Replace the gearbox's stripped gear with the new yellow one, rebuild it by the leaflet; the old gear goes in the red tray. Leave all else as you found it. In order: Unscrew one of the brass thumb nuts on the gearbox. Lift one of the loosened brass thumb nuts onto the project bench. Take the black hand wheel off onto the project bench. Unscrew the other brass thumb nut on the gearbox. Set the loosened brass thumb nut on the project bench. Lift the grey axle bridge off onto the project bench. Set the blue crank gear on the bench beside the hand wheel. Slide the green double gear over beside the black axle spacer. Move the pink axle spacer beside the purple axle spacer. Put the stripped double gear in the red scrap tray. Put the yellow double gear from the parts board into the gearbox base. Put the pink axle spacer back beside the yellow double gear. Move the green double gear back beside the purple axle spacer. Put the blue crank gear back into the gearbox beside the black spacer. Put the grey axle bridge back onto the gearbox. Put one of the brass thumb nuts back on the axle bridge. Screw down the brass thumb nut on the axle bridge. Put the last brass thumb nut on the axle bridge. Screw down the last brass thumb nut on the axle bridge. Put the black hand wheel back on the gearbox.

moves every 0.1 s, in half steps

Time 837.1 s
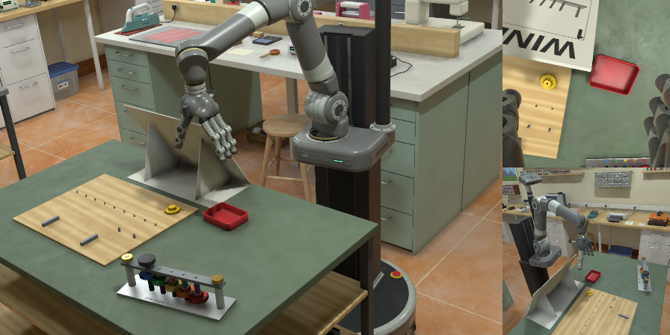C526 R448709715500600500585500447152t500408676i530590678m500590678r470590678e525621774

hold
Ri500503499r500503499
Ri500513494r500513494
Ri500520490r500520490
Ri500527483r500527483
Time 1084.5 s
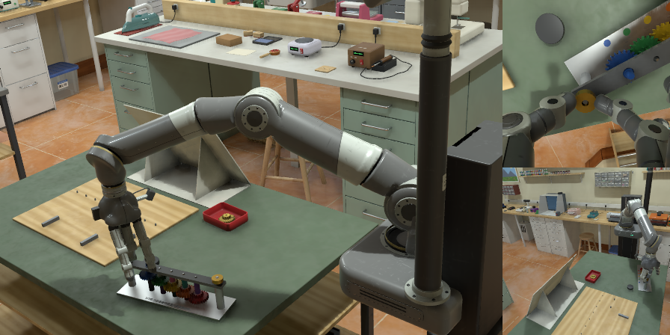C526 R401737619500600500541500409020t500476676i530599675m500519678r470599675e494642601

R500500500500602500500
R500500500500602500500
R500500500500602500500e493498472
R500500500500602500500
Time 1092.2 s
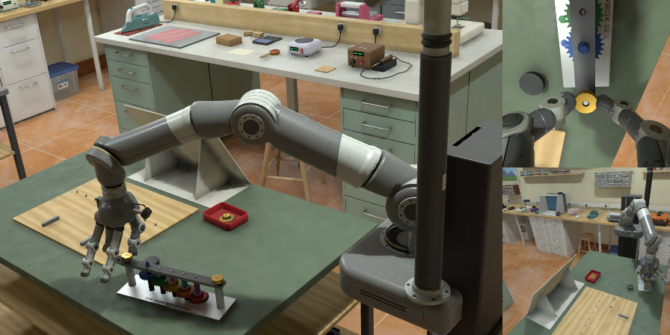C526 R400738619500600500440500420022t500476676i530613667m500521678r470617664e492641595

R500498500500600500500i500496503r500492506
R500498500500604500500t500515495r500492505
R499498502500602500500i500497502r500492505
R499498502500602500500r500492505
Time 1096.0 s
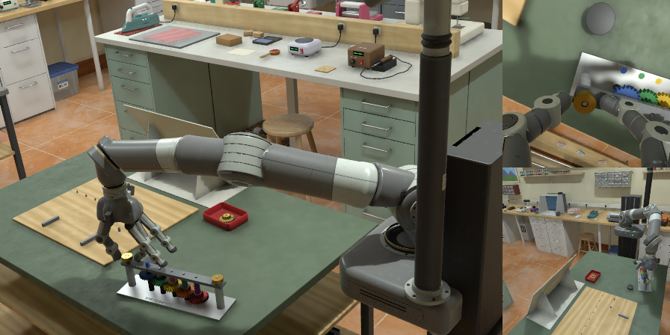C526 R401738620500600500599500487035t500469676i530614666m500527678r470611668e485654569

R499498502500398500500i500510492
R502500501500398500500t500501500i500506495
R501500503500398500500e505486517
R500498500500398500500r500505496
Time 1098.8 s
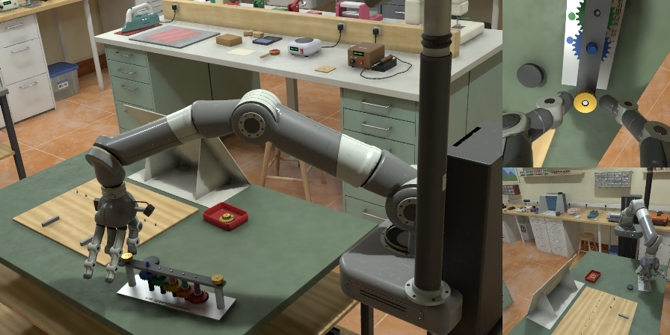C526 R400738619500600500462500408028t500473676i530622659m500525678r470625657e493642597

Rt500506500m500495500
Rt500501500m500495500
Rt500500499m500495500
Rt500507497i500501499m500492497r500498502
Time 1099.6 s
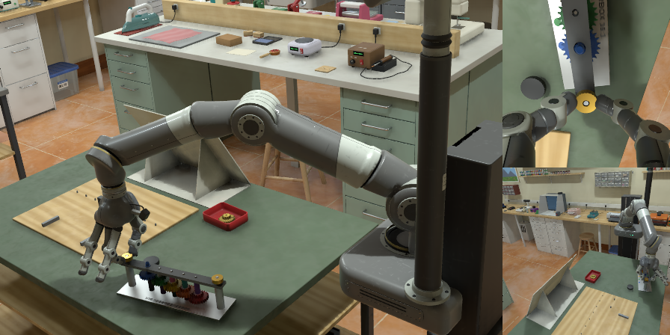C526 R400738620500600500433500426020t500477676i530615665m500520678r470618663e492642594

R500500500500602500500i500494504r500492506
R499500502500602500500i500498501r500492505
R499500502502602501500r500492505
R499500502502602501500i500503498r500492505
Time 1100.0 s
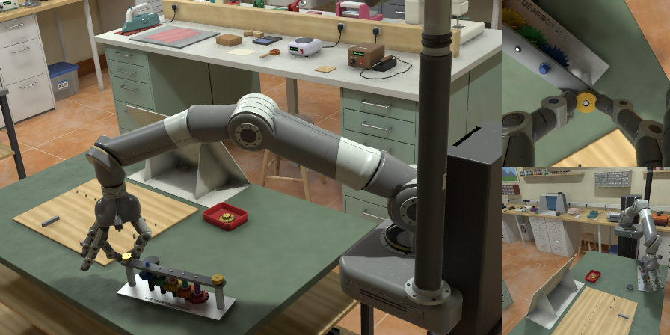C526 R400738620500600500400500496020t500477676i530604673m500520678r470608669e491642589

R499500502500604500500m500479491r500492505
R499500502500604500500i500504497r500492504
R499500502500602500500r500493503
R501500503500602500500
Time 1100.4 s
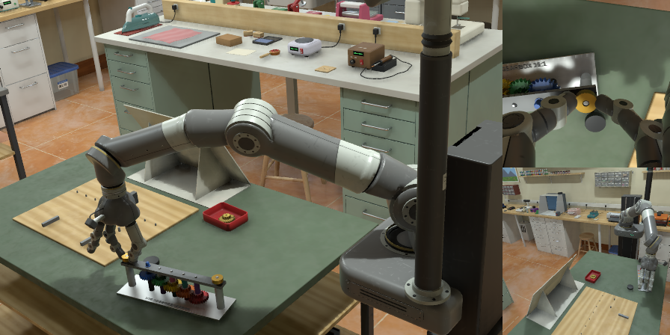C526 R400738620500600500427500569020t500477676i530603673m500520678r470598675e489644585

R501500503500602500500r500497502e493510472
R501500503500602500500
R501500503500602500500
R501500503500604500500
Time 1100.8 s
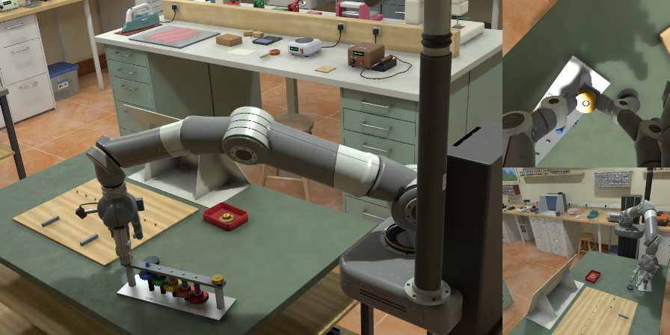C526 R400738620500600500498500600020t500477676i530602674m500520678r470595676e488646580

R502500501500604500500
R502500501500602500500
R502500501500602500500
R504500501501602498500
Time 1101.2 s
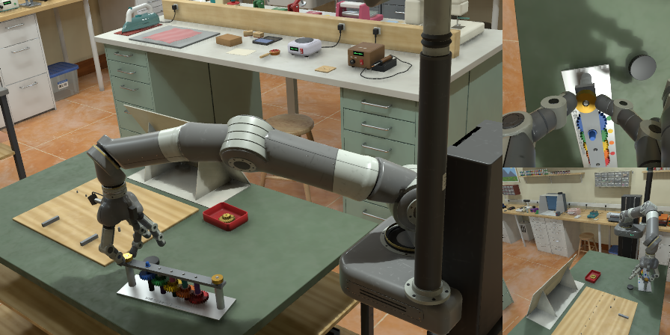C526 R401738620500600500570501571020t500477676i530602674m500520678r470595677e486649575

R502500501501602498500
R502500501500604500500e493524472
R503500499502604501500
R503500499500602500500
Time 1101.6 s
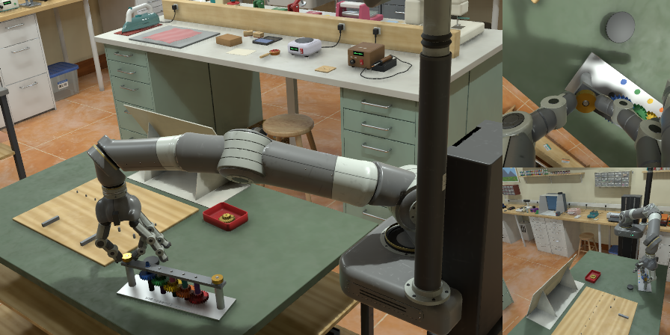C526 R401738620500600500600500499020t500477676i530602674m500520678r470595677e485654570

R503500499500602500500
R503500499500602500500
R503500499500596500500
R503500499500558500500
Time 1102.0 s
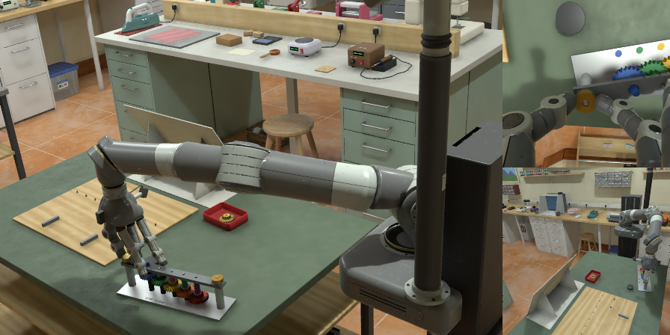C526 R401738620500600500571500430020t500477676i530602674m500520678r470595677e483658566

R503500499501518498500
hold
hold
Rt500512496i500505497m500484494
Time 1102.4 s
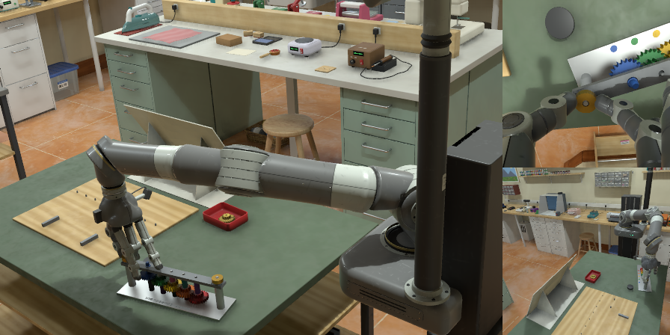C526 R401738620500600500565500424020t500477676i530602674m500520678r470595677e483659566

Rt500504499i500502499m500494498
Rt500499500i500501500m500501500
R503500499500492500500t500498500m500502500
R502500501500456500500t500497500i500499500m500503500
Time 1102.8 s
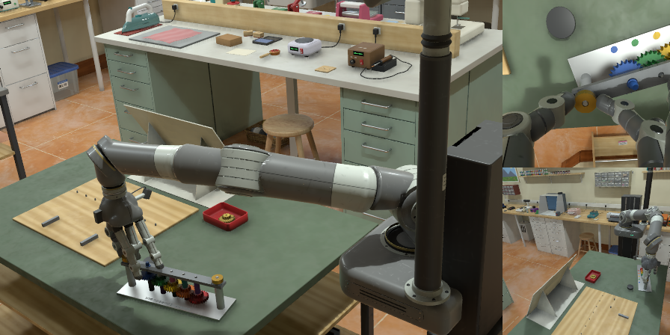C526 R401738620500600501570500428024t500474676i530602674m500522678r470595677e483659566

R502500501498416499500t500496500i500498501m500504500
R500500500498400499500t500495499i500511493m500505500r500514492
R500500500500398500500t500496499i500516490m500504500r500517491
R500500500500398500500t500498499i500512492m500503500r500516490
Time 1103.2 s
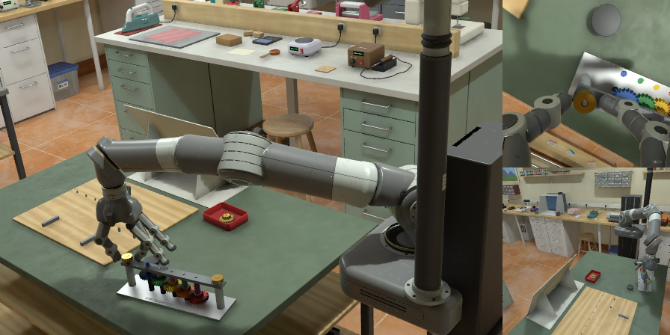C526 R401738619500600500600500496034t500469676i530613667m500527678r470610669e484654569

R499498502499400502500i500507494r500514490
R499498502499400502500i500505496r500511491e507480515
R502498501500398500500i500505495r500513489
R500498500500398500500i500506495r500508493
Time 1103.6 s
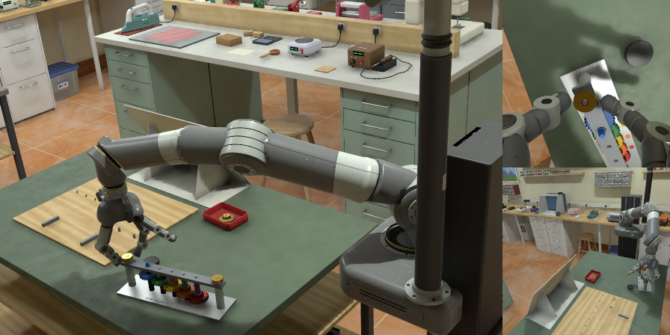C526 R401738620500600500573500568035t500469675i530617664m500528678r470621660e486650573

R499498502500400500500i500505496r500505496
R499500502500400500500t500501500i500504496r500504496
R498500499500398500500i500505496r500503497
R500500500500398500500i500505495
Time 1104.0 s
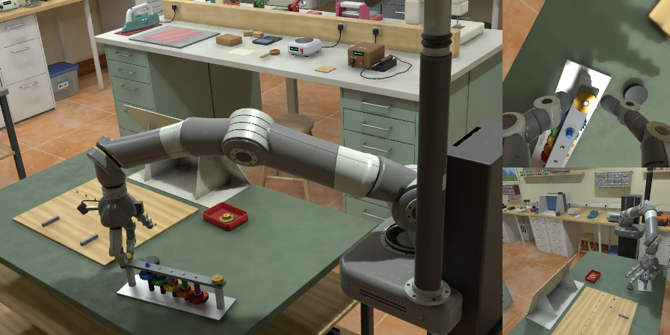C526 R400738620500600500503500600035t500470675i530621660m500528678r470624657e488646579

R500498500500400500500
R500498500500400500500e502494518
R500500500500400500500
R500500500500400500500
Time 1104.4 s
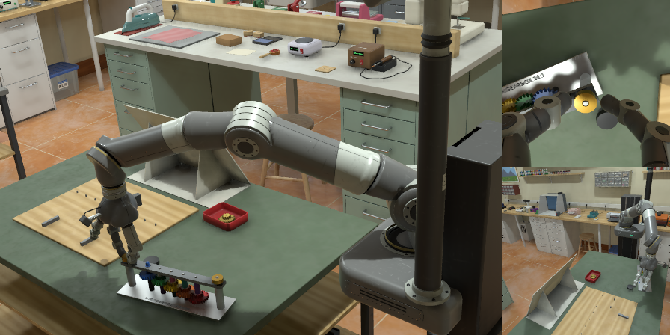C526 R400738620500600500432500573035t500470675i530624657m500528678r470625657e489644583

R500498500500400500500i500501500
R500498500500400500500
R501500498501398498500
R501500498501398498500
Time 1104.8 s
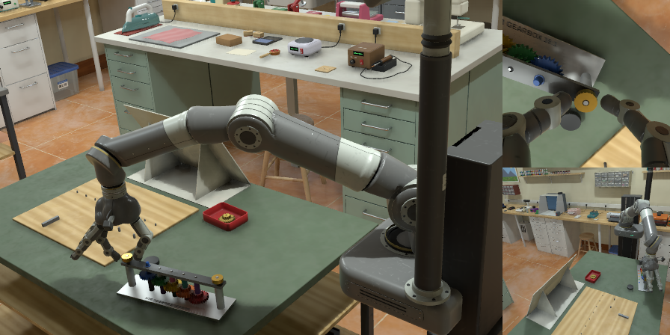C526 R400738619500600500400500503035t500470675i530625657m500528678r470625657e490643588

R501500498500400500500
R500500500500400500500
R502498501500400500500
R501498498500400500500
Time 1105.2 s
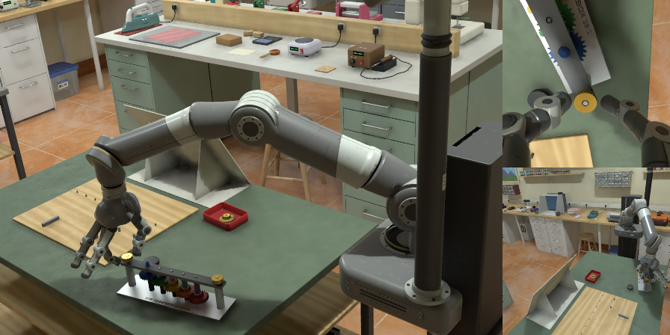C526 R400738619500600500427500432035t500470675i530625657m500528678r470625657e492641593

R502500501500406500500
R500500500500444500500
R500500500500482500500
hold
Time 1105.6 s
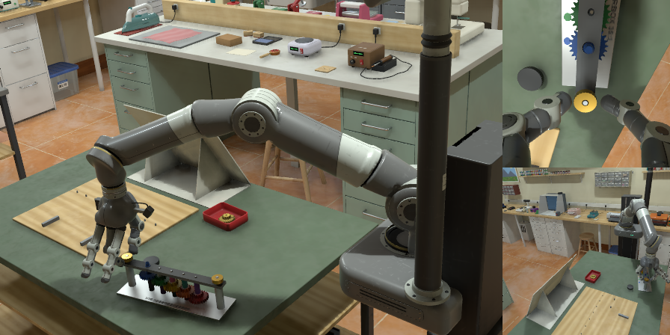C526 R400738619500600500456500410035t500470675i530625657m500528678r470625657e493641596

hold
Rt500503500m500496500
Rt500504500m500495500
Rm500495500
Rt500504500m500495500
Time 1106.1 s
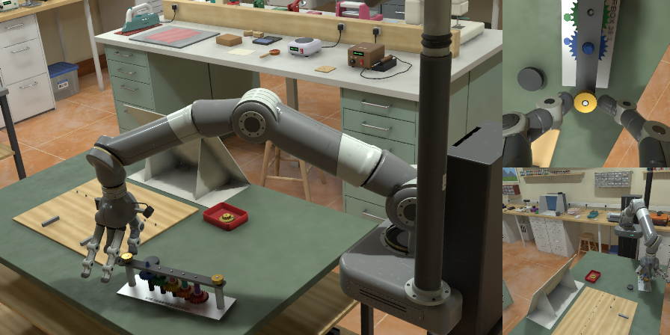C526 R400738619500600500455500411027t500473675i530625657m500524678r470625657e493641596

Rt500501500m500495500
Rm500499499
Rt500505499i500498502m500492497r500497502
R500500500500506500500t500511497i500494505m500484494r500493506
R500500500500544500500t500514495i500492507m500479491r500493506e495502485
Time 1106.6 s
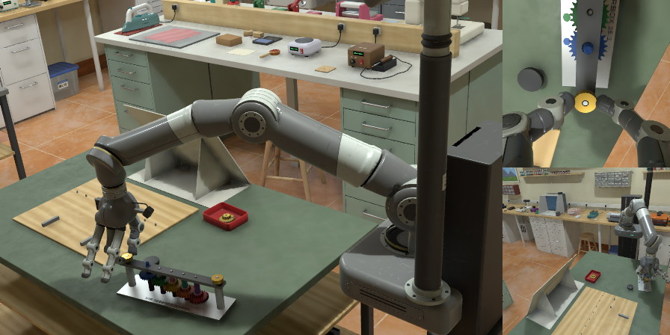C526 R400738619500600500453500412023t500475676i530623659m500521678r470622659e493641596

R499500502500582500500i500493506r500492506
R499500502500598500500t500513496i500492506m500478492r500492506
R499498502498602499500t500513495i500491506m500479492r500492506
R499498502500602500500i500493505r500492505
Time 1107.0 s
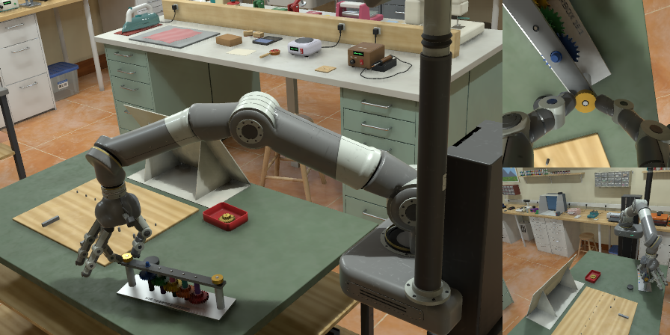C526 R400738619500600500407500463022t500475675i530612667m500520677r470612667e491642592

R499500502500602500500i500492505r500492505
R502498501500602500500i500492505r500492505
R501498503500600500500i500495503r500492505
R501500503500600500500i500496502r500492504e492508474
